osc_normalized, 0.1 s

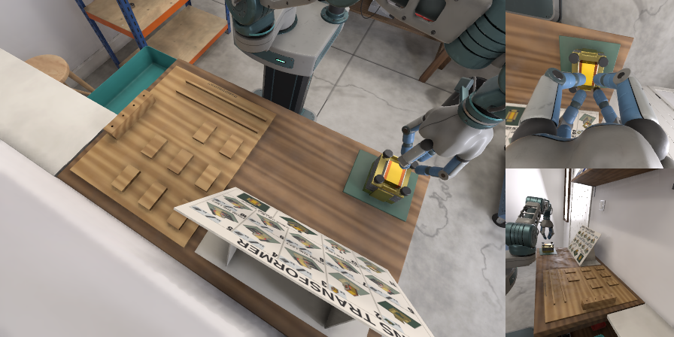R 361 524 144, 0 0 -100, 58 81 0, 26, tips 0 -23 157, 22 0 158, 0 23 157, -23 0 157. Base. Camera 758 335 617, -37 -21 -91, -51 86 1

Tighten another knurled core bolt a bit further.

[0.015, -0.012, 0.001, 0.000, 0.000, 0.266, 0.66, 0.000, 0.000, 0.000, 0.000, 0.000, 0.000, 0.000, 0.000, 0.000, 0.000, 0.000, 0.000, 0.000, 0.000, 0.000]
